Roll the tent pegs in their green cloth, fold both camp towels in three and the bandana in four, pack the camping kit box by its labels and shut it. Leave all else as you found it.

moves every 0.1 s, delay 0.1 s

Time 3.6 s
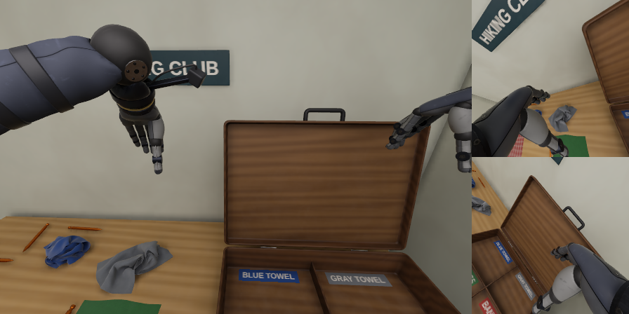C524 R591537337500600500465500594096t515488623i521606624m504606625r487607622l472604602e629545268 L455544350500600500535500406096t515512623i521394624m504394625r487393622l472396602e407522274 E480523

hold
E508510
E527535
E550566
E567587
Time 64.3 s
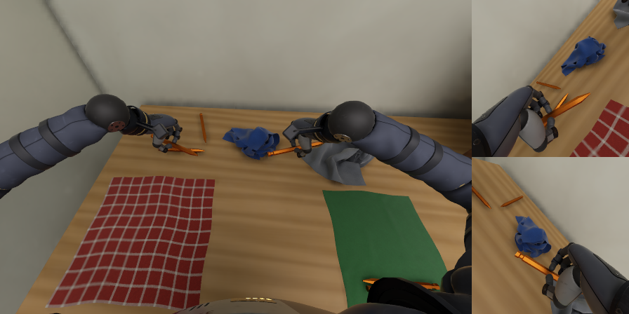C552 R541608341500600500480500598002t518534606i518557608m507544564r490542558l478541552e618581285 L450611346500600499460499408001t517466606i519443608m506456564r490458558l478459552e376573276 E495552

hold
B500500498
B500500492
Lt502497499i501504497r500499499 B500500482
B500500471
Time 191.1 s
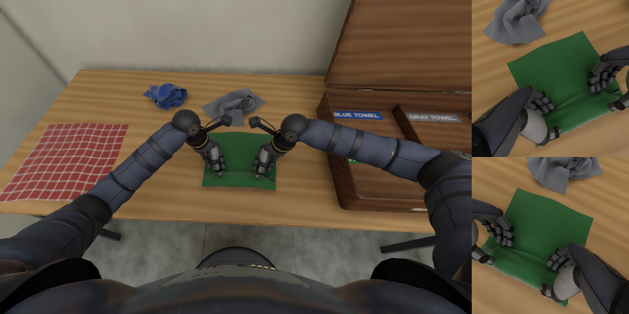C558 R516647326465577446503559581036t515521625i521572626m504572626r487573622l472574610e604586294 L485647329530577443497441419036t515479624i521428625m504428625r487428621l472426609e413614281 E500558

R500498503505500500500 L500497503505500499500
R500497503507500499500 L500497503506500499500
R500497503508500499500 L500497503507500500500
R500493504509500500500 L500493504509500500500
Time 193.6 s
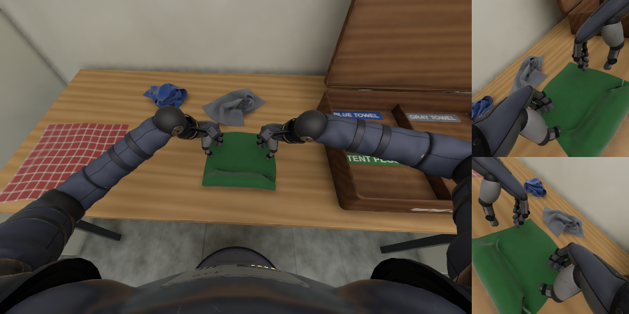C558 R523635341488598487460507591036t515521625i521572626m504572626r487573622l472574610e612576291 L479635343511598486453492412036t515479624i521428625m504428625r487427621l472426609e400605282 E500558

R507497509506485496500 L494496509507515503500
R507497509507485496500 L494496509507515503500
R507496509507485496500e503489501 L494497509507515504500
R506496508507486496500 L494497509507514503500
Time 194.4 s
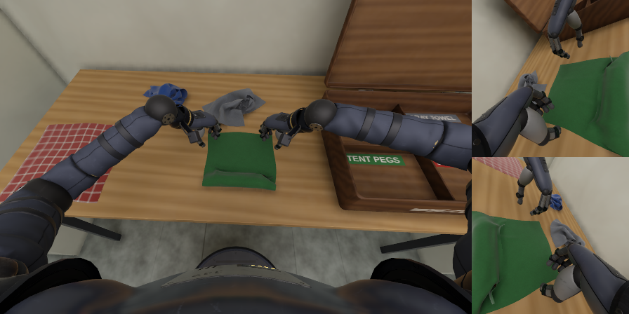C558 R528633348500600500432500573036t515521625i521572626m504572626r487573622l472574610e614571292 L475633350500600500427500432036t515479624i521428625m504428625r487427621l472426609e396600285 E500558

hold
hold
hold
L501500499
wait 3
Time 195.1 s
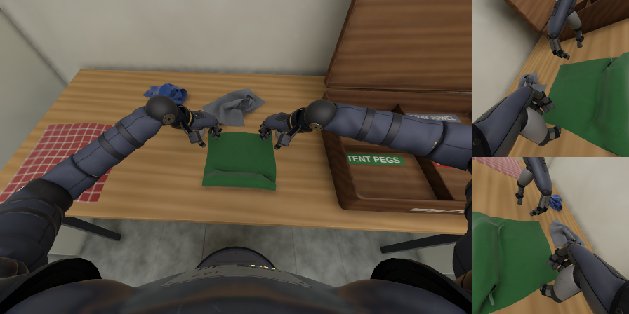C558 R528633348500600500432500573036t515521625i521572626m504572626r487573622l472574610e614571292 L475633350500600500427500432036t515479624i521427625m504428625r487427621l472426609e397600285 E500558

Lt500501500i500498501
Lt500508501i501490502m500495501r500505498l500501500
Lt500518502i502482502m501485502r501519487l503514496
Lt500527499i502473499m502475501r502530468l507532480
Lt500521498i502477497r502525454l506532463
Lt500513498m501482498r502511462l505516459
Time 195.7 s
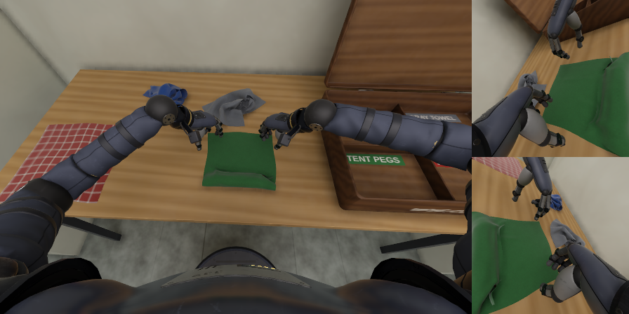C558 R528633348500600500432500573036t515521625i521572626m504572626r487573622l472574610e614571292 L475633350500600500427500432087t515504625i523399626m506404627r489459587l479458587e397600284 E500558

Lt500508498l501503473
Ll500500488
Lr500500498l500500496
Rt500499500i500502500
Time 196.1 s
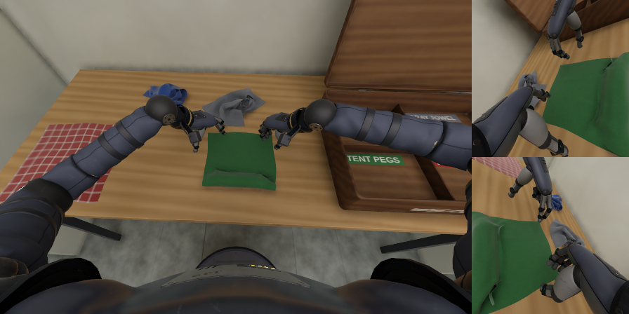C558 R528633348500600500432500573036t515521625i521573626m504572626r487573622l472574610e614571292 L475633350500600500427500432096t515512623i524394624m506394625r490460567l479461560e397600284 E500558

Rt500492501i501510502m500506501r500494498l500499500
Rt500484502i501518502m501514502r501481487l503485496
Rt501475500i502526499m502520502r502470468l506470481
Rt501479499i502522497m502523500r503475454l506469463
Rt500484497m502516499r501489462l502483460
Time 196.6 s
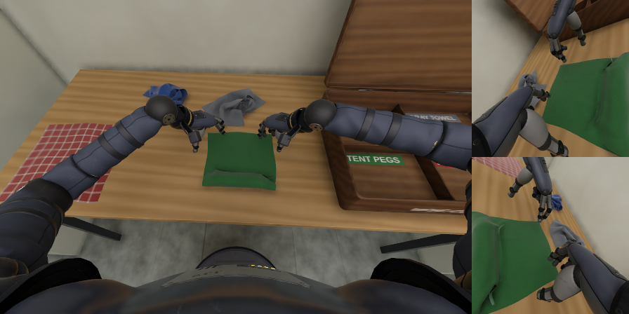C558 R528633348500600500432500573079t515500626i523597627m505590628r489545597l478549597e614571292 L475633350500600500427500432096t515512623i524394624m506394625r490460567l479461560e397600285 E500558

Rm501513497r501498479l501495472
hold
Ri500501500m500504499r500500498l501500496
R500501503500497500500t500507501i500493501m500492500l500500498 L500501504500503500500t500487502i500507501m500508500
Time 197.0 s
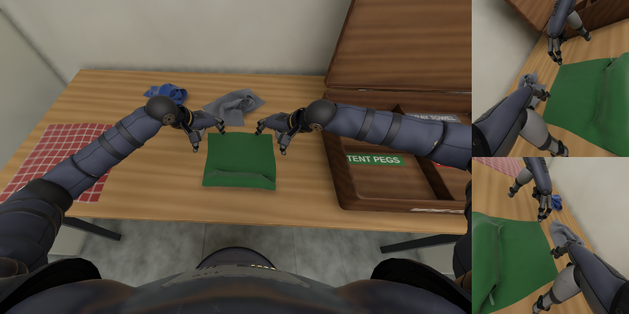C558 R528633348500600500432500573096t515489623i524605624m506606625r490540567l479538561e614571292 L475633350500600500427500432096t515512623i524394624m506394625r490460567l479461560e397600285 E500558

R500503511500491500500t500516501i500488501m500487500 L500503512500508500500t500482502i500512501m500512500
R500505518500487500500i500490500m500488500l500500499 L501505518500513500500i500513500m500512500
R499506521500486500500t500511500i500494499m500488500 L501506520500514500500t500489500i500511500m500512500
R500506521500486500500t500512500i500492499m500488500 L500505520500514499500t500489500i500512500m500512500
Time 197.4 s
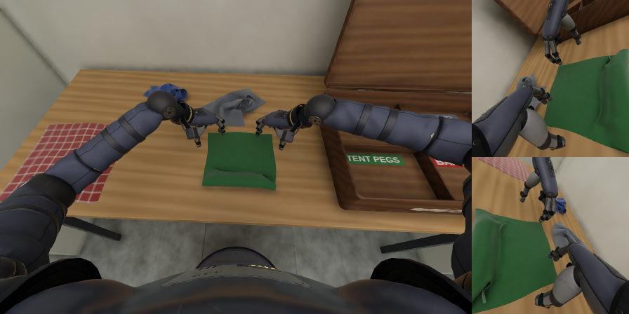C558 R527635353500600500422500563074t515504624i523592626m506593625r490540567l478539560e611570295 L475635355499600500418499443072t515495625i524408625m506407625r490460567l479461560e399598289 E500558

R500505520500486500500t500514500i500490500m500488500 L501505520501514499500t500487500i500512500m500512500
R499505519500486500500t500512500i500490500m500488500 L501506519501514500500t500489500i500511500m500512500
R499505519500486500500t500508500i500489500m500490500 L501506519500514500500t500501500i500501500m500501500
R500507520501486500500t500502500i500490500m500495500 L501507520500514500500t500497499i500503500m500502500r500500498l500500499
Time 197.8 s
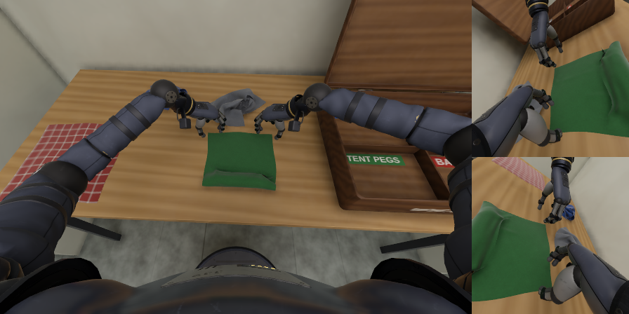C558 R527637362500600499411501545046t515518625i523581626m506577625r490540567l479539560e604572300 L476637364500600500408500462044t515481625i524423625m506422625r490460567l479461560e406596296 E500558

R501511519501486501500t500502500i500495500m500497500 L500510518500513499500i500505500m500505500r500500499l501500500
R501514517501486502500m500498500r500500499 L500513517501512499500t500496500i500505500m500505500
R501514516501486502500t500506499i500498499m500495499r500500497l500501498 L500514517501511499500t500501500i500501500m500501500l500500501
R501511513501489501500t500501500i500499500m500499500r500501500l501500500 L500511513501509499500t500496500i500502500m500501500l500500499
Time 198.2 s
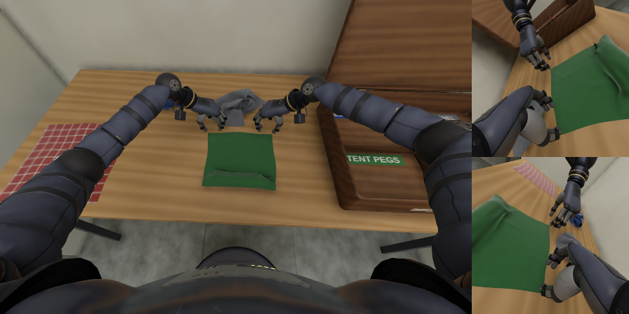C558 R527642370498600500403498525037t515521625i523574626m506572625r490540566l479539559e595577304 L476642372501600500402501480038t515480624i524426625m506426625r490460566l479461559e416594302 E500558

R500505507501494500500m500501500r500500501l500500501 L500505506t500499500m500502500l499500500
R500501501 L500501501t500497500l500500499
L500499499500500500500t500501500l500500501
hold
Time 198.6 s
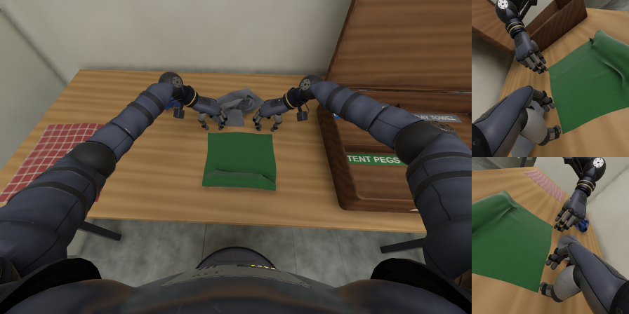C558 R527644373498600501402498517036t515522624i523573626m506572625r490540566l478539560e592579306 L476644375502600500401502486035t515478624i523428625m506427625r490460566l478461559e418593303 E500558

Lt500501500
hold
L500501500
R499504497500498500500 L501505497500503500500
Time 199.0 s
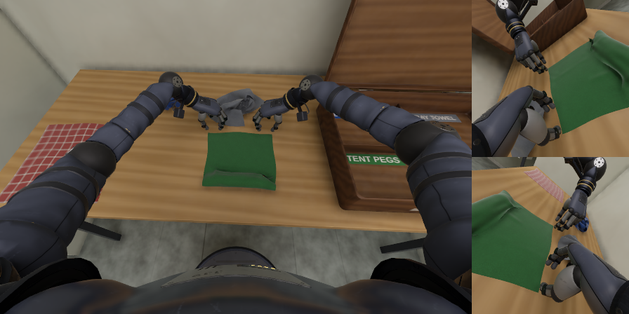C558 R527644373498600501402498517036t515522624i523573626m506572625r490540566l478539560e592578305 L476644374502600500401502486036t515479624i523428625m506427625r490460566l478461560e418593303 E500558

R497510495500495500500 L502509495500507499500
R496513495500493500500e492504503 L503512494500509499500
R497512496500493500500 L503512495500509500500
R498509497 L502509496500506500500
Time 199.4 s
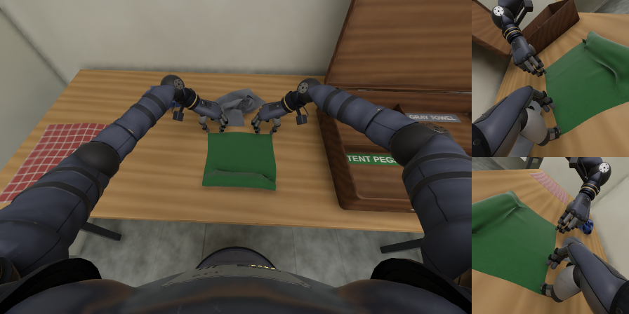C558 R526648371498600501400498510036t515522624i523573626m506572625r490540566l478539560e589580306 L477648373503600500400503497036t515479624i523428625m506427625r490460566l478461560e421594304 E500558

R499506499 L500506499
R500504500500500500500 L499505499
R500504500 L500504500
R500504500 L500504500
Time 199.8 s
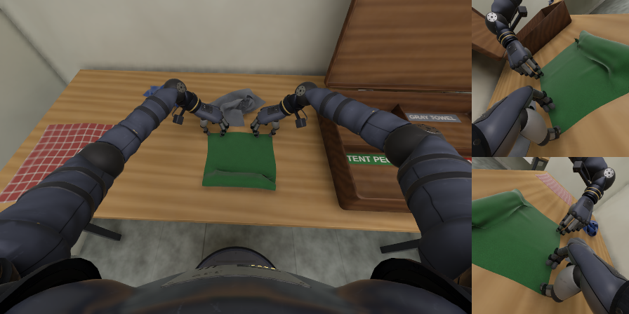C558 R526651371498600500400498508036t515522624i523573626m506572625r490540566l478539560e588582306 L477651372503600500400503500036t515479624i523428625m506427625r490460566l478461560e422595304 E500558

R500504500 L500504500
hold
L500502500500500501500
hold
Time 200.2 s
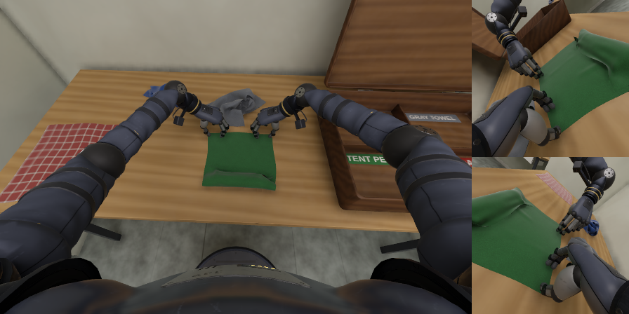C558 R526652371498600501400498508036t515522624i523573626m506572625r490540566l478539560e588582306 L477652372503600500400503500036t515479624i523428625m506427625r490460566l478461560e423595304 E500558

hold
R499502500t500503500i500496500m500497500 L501501500t500497500i500504500m500503500
R498501500t500505500i500494500m500495500 L502501500t500495500i500505500m500505500
R497501500i500494500 L503501500i500505500m500505500
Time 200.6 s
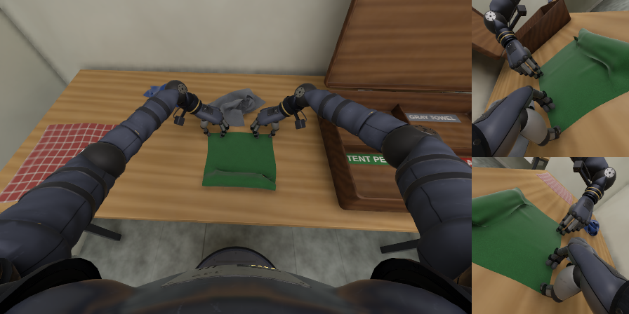C558 R526652371498600500400498508033t515522625i523571626m506571625r490540566l478539560e588582307 L477652372502600500400502500033t515478624i524430626m506429625r490460566l478461560e423595304 E500558

R497501500t500505500i500494500m500495500 L503501500t500496500i500505500m500505500
R497501500t500505500i500494500m500495500 L503501500t500496500i500505500m501505500
R497501500t500505500i500494500m500495500 L503501500t500496500i500506500m501505500
R497501500t500505500i500493500m500495500 L502501500t500496500i500506500m500505500
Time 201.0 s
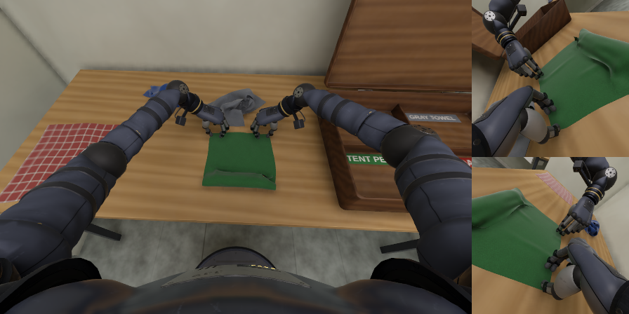C558 R524652371498600500400498508020t515528625i523563626m506564625r490540566l478539560e587582307 L479652372502600500400502500022t515474624i524437626m506436625r490460566l478461560e424595304 E500558

R497501500t500505500i500493500m500495500 L502501500t500495500i500506500m500505500
R497501500t500505500i500493499m500495500 L502501500t500495500i500506500m500505500
R498501501t501505500i500493499m500495500 L503501500t500495500i500506500m500505500
R498501501t501506500i500494500m500495500 L503501500t500495500i500506500m500505500
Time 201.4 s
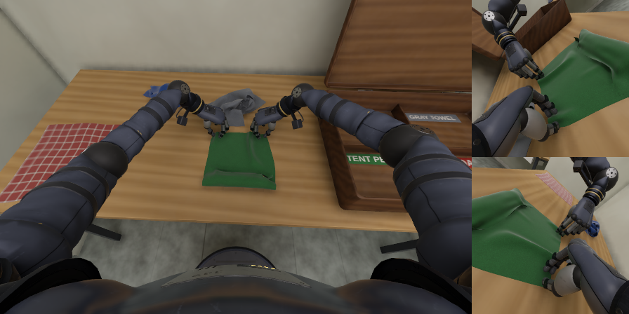C558 R523652371498600500400498508007t514534625i523554625m506558625r490540566l478539560e586582307 L480652372502600500400502500011t515469625i524444626m507442625r490460566l478461560e424595304 E500558

R498501500t500506500i500495500m500495500 L502501500t500494500i500507499m500506500
Rt500506500i500495499m500495500 Lt500494500i500507499m500506500
Rt500506500m500495500 Lt500493500m500506500
Rt500507499m500495500 Lt500492499m500506499
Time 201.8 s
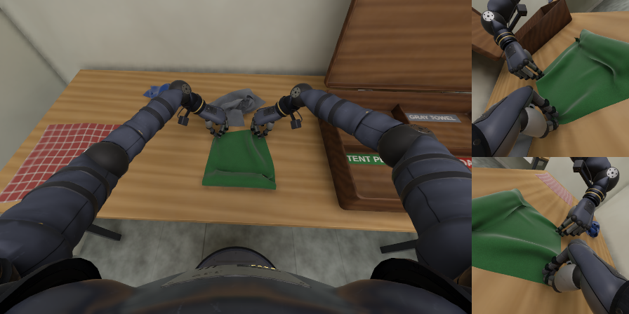C558 R522652371498600500400498508000t515539625i524548625m506552625r490540566l478539560e586582307 L480652372502600500400502500000t515465625i524452625m507449626r490460566l478461560e424595304 E500558

Rt500507499m500495499 Lt500491499
Rt501506498i499497499m500498499r500500499l501500499 Lm499503499
Rt501511496i498495498m499496497r500500497l501500498 Lt501489497i499503499m499505498l500500499
Rt501512496i498494498m499495497l501500497 Lt502485495i498505498m499508496r500500497l501500497
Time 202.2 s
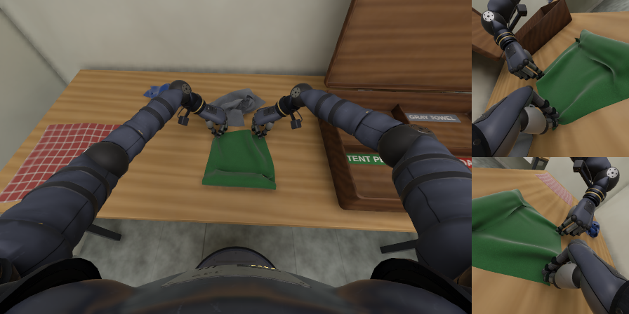C558 R523652371498600500400498508000t515541625i524548625m507550626r490540566l479539559e586582307 L481652372502600500400502500000t514463626i524452625m507450627r490460566l478461560e424595305 E500558

Rr500500497
Rr500500497l501500497 Lr500500497l501499497
Rr500500497 Lr500500497l501500497
Rr500500497l500500498 L500501500r500500497l500500498
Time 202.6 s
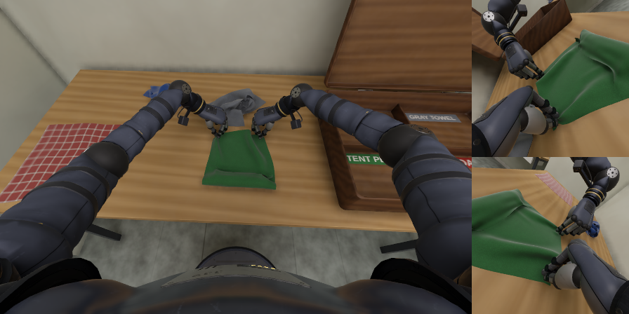C558 R522652371498600500400498508000t514542625i524547625m506549625r490540562l479539556e586582307 L481652372502600500400502500000t514463626i524453625m508450627r490460562l479460556e424595304 E500558

R500498500r500500497l500500498 L500498500r500500497l500500498
R500494500l500501498 L500495499r500500497l500500498
R500492500r500501498l500501498 L499492499l500499498
R500491499r500501498l500501498 L499491499r499499498l500499498
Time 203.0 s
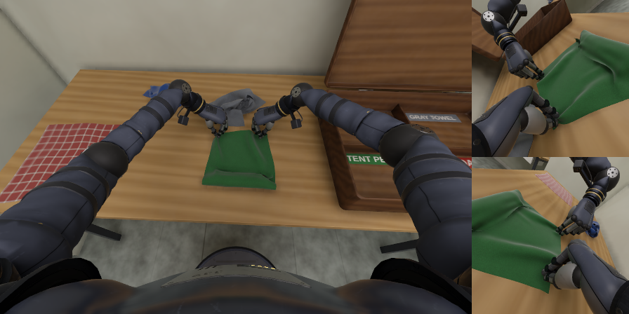C558 R522651370498600500400498508000t514542625i524547625m506549625r490540559l479540553e587581307 L481651371502600500400502500000t514463626i524453625m508450627r491460559l479460553e423595304 E500558

R500491498 L500491499
R499492498t501502499i499503501m500501500r500502500l500501500 L501492499r500499499l500499499
R500492499r500501503l500500503 L500493499r500498499l500499499e494496501
R500492499r500500505l501499505 L500493499
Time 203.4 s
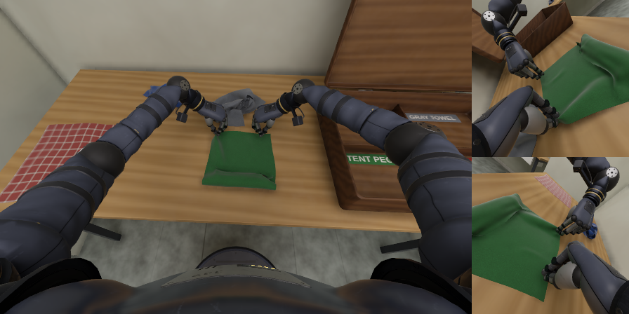C558 R522647370498600500400498508000t514541625i524549625m506550626r490541557l478541552e589580307 L481647371502600500400502500000t514463626i524453625m508450627r490459557l478459552e421593304 E500558

Rt501506498i500499499m500498498r500499505l501499505 L499495499
Rt501507498i500498499 Lr500499499
R500500500m500497499l500500501
Rr499500499l500500499
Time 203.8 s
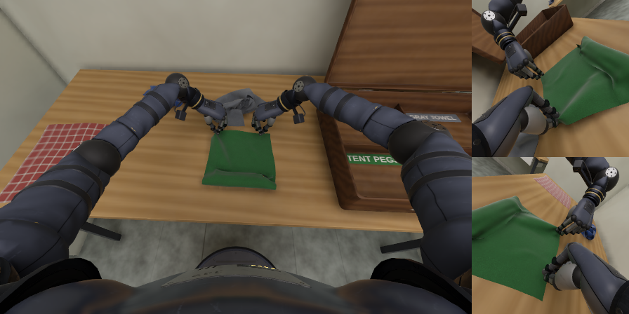C558 R522645370498600500400498508000t514541625i523548625m506550625r490541563l479540557e590579307 L480645371502600500400502500000t514463626i524453625m508450627r490457556l478458551e420593304 E500558

Rt501506498m500498499l500500499
Rt501505499i500501500m500499499r499500500
Rr500500501l500500501
Rt501506498m500498499
Rt501505498r500500501
Rt501505498r500500501
Rt501506498
Rt501507498i500500499
Rr500500499l501500499
hold
Ri500501500
hold
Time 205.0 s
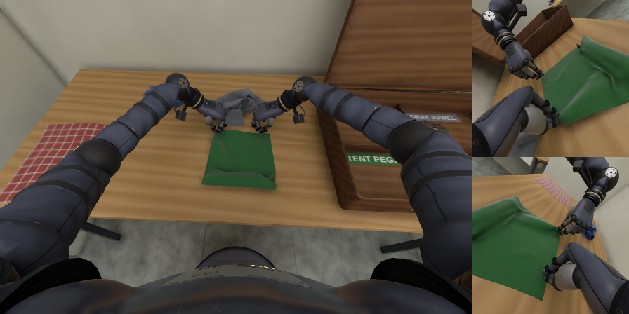C558 R522645370498600500400498508000t514541625i523548625m507550625r490540563l479540557e589579307 L480645371502600500400502500000t514463626i524453625m508450627r490457556l478458551e421593304 E500558

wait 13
R499502501500499500500t501506498i501504501m500499499
R498504502500498500500t501496500i502510502m500508501r500500501l500500501
R498505502t501481501i502522502m501521502r500500502l500500502
R498505502500499500500t501476500i501525500m500523500
R498505502500498499500t500478499i500522498m499520499r500500502
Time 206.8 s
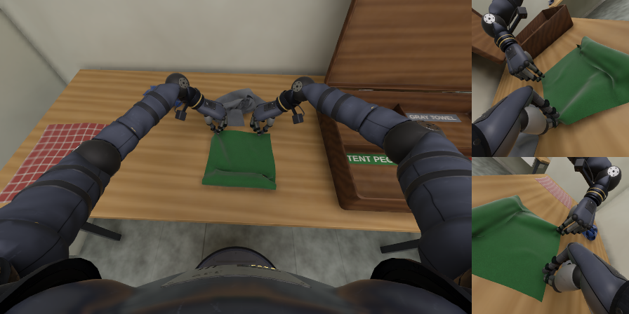C558 R522647370498600500400498506018t515531625i525561628m507565627r490540564l479540558e587580307 L480645371502600500400502500000t514463626i524453625m508450627r490457556l478458551e421593304 E500558

R498505502t500488499i499513498l500499501
hold
R499501500
R500502500
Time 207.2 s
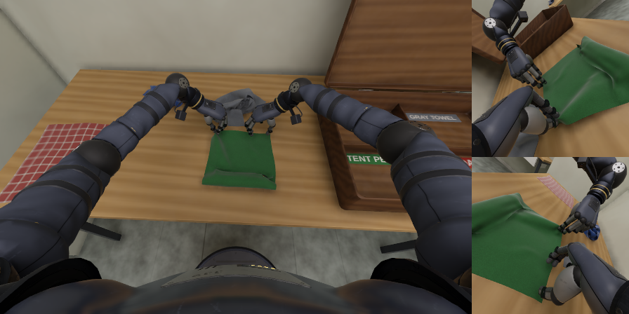C558 R521649371499600500400499504050t515514624i524579625m506579625r490540566l479539559e585581308 L480645371502600500400502500000t514463626i524453625m508450627r490457556l478458551e421593304 E500558

R500504500
R500504500
R500504500
R500504500e498499501
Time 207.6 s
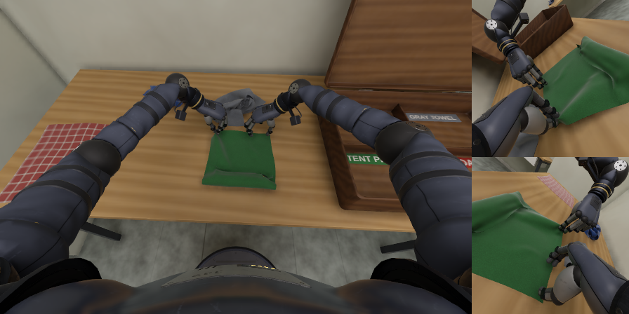C558 R521650371499600500400499504050t515514624i524579625m506580625r490540566l478539559e584582308 L480645371502600500400502500000t514463626i524453625m508450627r490457556l478458551e421593304 E500558

R500504499e499499501
R500504500
R500504500
R500502500
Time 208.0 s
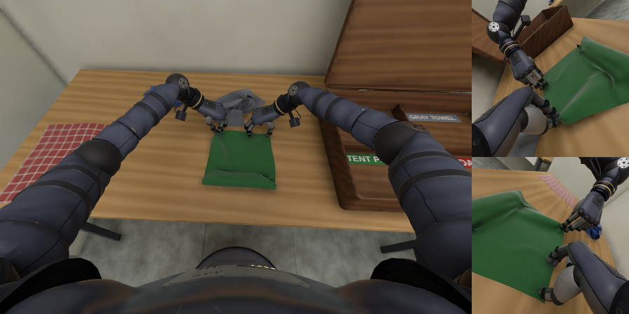C558 R521652371499600500400499504050t515514624i524579625m506580625r490540566l478539559e583582308 L480646371502600500400502500000t514463626i524453625m508450627r490457556l478458551e421593304 E500558

hold
hold
Rt500507500i500495500m500495500
R498502500
Ri500495500m500495500
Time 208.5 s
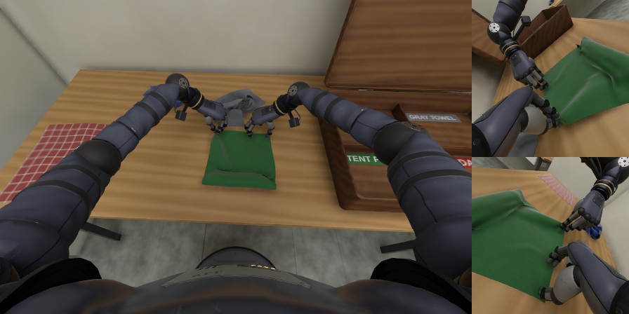C558 R521652371499600500400499504043t515517624i524575625m506576625r490540566l478539559e583582308 L480645371502600500400502500000t514463626i524453625m508450627r490457556l478458551e421593304 E500558

R497502499t500502500i499500500m500499500
Rt500506499i500498500m500498499r500500499l500500499
Rt500509499i500496500m500496499r500500497l501500497
hold
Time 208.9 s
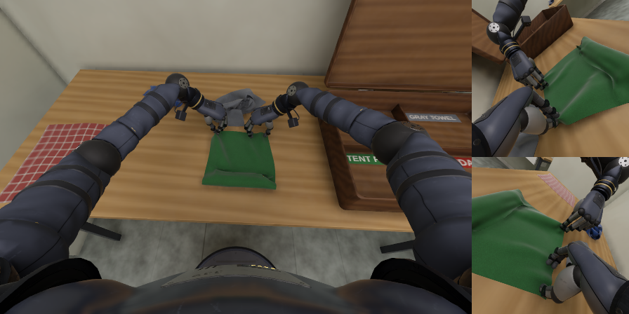C558 R520652371499600500400499504035t515522624i524572625m506572624r490540564l479539558e583582308 L480646371502600500400502500000t514463626i524453625m508450627r490457556l478458551e421593304 E500558

Rt501507499i500497500m500497500r500500497l501501497
Rt501505499i500497499m500497500r500500497l501501497
Rt500502500i500498500
Rt500499500r500501497l500501498
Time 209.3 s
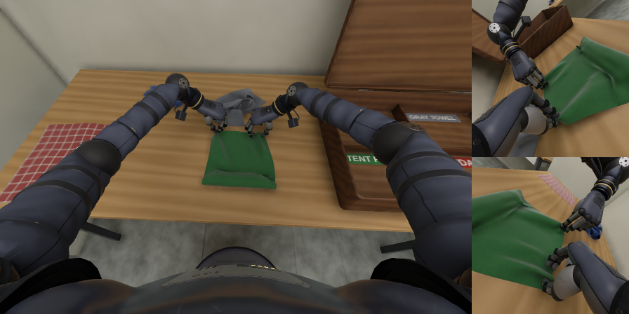C558 R520652371499600500400499504025t516529623i524568625m506568624r490540561l479540554e583582308 L480645371502600500400502500000t514463626i524453625m508450627r490457556l478458551e421593304 E500558

Rt500498501r500501499
R500501500t500499501r500501500l500500501
R499501500t500504500i500498500m500498500l500500501
Rt500505499i500497499m500497500r500501499l500500499
R498501500t500505499i500496500m500497500r500501498
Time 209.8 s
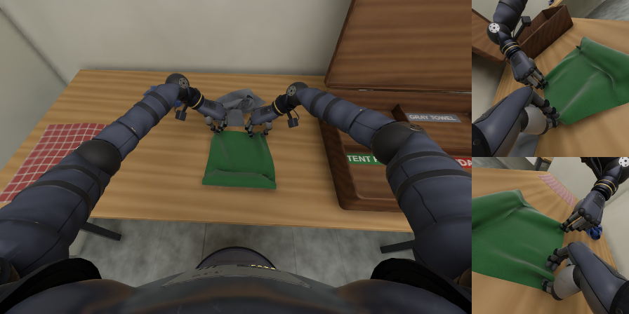C558 R520652371499600500400499504021t515531623i524566625m506566624r490541560l479540554e583582309 L480645371502600500400502500000t514463626i524453625m508450627r490457556l478458551e421593304 E500558

R497501500t500504499m500497499r500501497l500501498
Ri500498500m500498500l500501498
Rt500503500i500498500m500498500r499501498
Rm500498500
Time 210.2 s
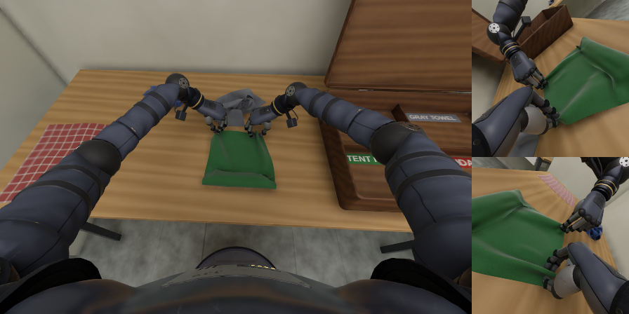C558 R519652371499600500400499504013t516535622i523562625m506563624r490542557l478541551e582582309 L480645371502600500400502500000t514463626i524453625m508450627r490457556l478458551e421593304 E500558

Rt500502500i500498500m500498500
Rm500498500
Rt500499500
Rt500498501m500500501r500499502l501500501
Rt499497501i500501500r500499503l501499502
Rr500499504l501499503
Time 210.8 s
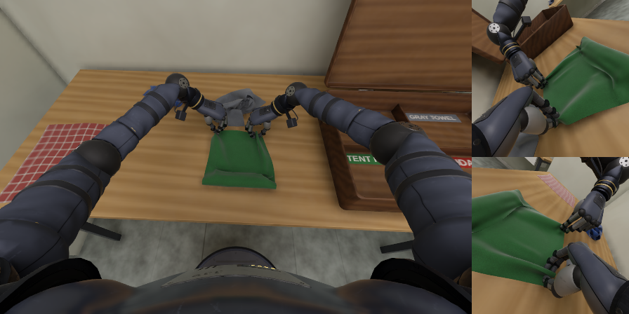C558 R519652371498600500400498504011t516535623i523561625m506561625r490542558l479541552e582582309 L480645371502600500400502500000t514463626i524453625m508450627r490457556l478458551e421593304 E500558

R500501500t500502500i500498500m500498500
R498501500t500504499m500498499r500500499l500501500
R497501500t500504499i500497500m500498499r500501497l500501498
R497501500t500504499i500498499m500498499
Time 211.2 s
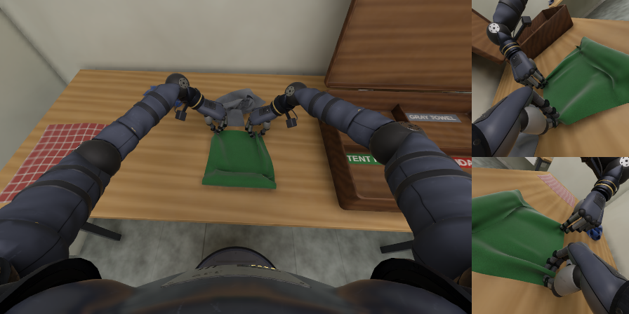C558 R518653371499600500400499504006t516538622i523558624m506559624r490542559l478541553e582582309 L480645371502600500400502500000t514463626i524453625m508450627r490457556l478458551e421593304 E500558

R498500500i500499500r500501498l500500498
R499500500r500501498
Rm500499500
Rt500501500i500499500
Rm500499500
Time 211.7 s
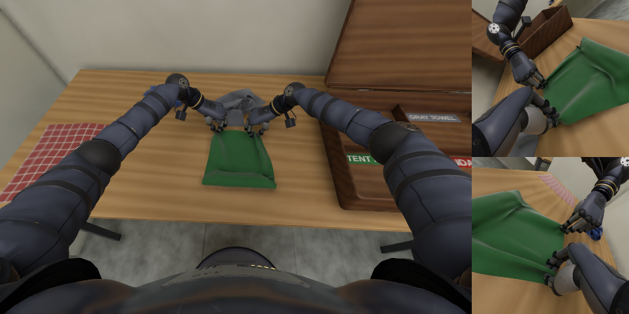C558 R518653371499600500400499504001t516541622i523556624m506557624r490543556l478541551e582582309 L480645371502600500400502500000t514463626i524453625m508450627r490457556l478458551e421593304 E500558

Rt500502500m500499500
hold
Ri500499500m500499500
Rm500498500
Rt500502499
Ri500498500
hold
Rt500503500
